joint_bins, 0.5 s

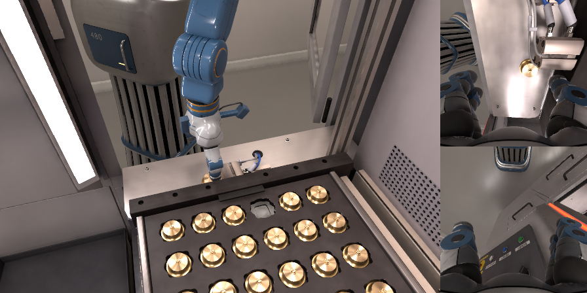R joints -31 38 -1 95 -20 58 -48, 447 34 404, 0 0 -100, 0 100 0, 115, tips 0 -72 116, 15 70 117, -15 70 117. L joints 56 51 20 90 -49 40 -136, 396 478 140, -3 -4 -100, 65 75 -5, 101, tips 0 63 116, 15 -61 118, -15 -61 118. Torso joints 430. Camera 790 748 596, -63 -37 -68, -49 87 -2

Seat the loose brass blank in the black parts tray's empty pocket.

128 128 128 128 128 128 128 255 128 128 128 128 128 128 128 128 128 127 141 123 120 124 122 129 226 128 128 128 128 128 128 128 128 128 128
